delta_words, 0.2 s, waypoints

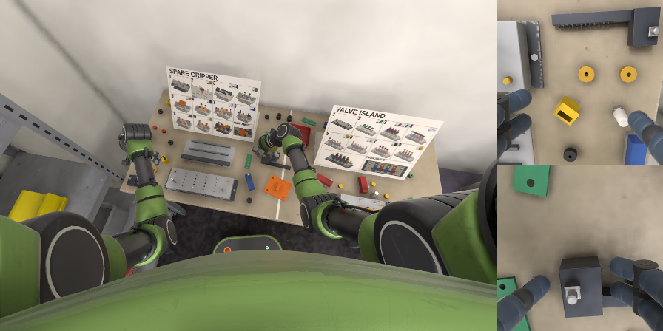R 82 940 451, 0 100 0, 97 0 -23, 51, tips 0 -35 145, 12 33 146, -12 33 146. L -433 839 393, 0 100 0, -96 0 27, 83, tips 0 51 146, 12 -49 147, -12 -50 147. Base. Head -4 67. Camera 965, 0 92 39, 100 0 0

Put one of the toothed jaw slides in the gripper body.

R right 0 tipaway 0 close 5t500505500i500495500m500496500 L right 0 open 1t500501500i500500500m500500500
